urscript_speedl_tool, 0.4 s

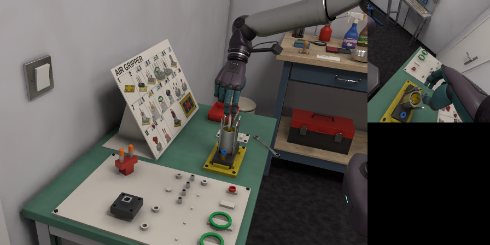R 165 415 907, 0 100 -1, -34 -1 -94, 22, tips 15 28 124, 24 66 125, 6 66 126, -10 40 66, -21 39 60. Base. Camera 588, 3 46 89, 100 -6 0

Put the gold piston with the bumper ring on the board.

speedl(in_tool([-0.001, -0.003, 0.000, 0.00, 0.00, 0.00]), a=5)
rq_move(193)
set_thumb([0.000, 0.000, 0.000])
set_index([0.000, 0.000, 0.000])
set_middle([0.000, 0.000, 0.000])
set_ring([0.000, 0.000, 0.000])
set_little([0.000, 0.000, 0.000])
set_base([0.000, 0.000, 0.000])
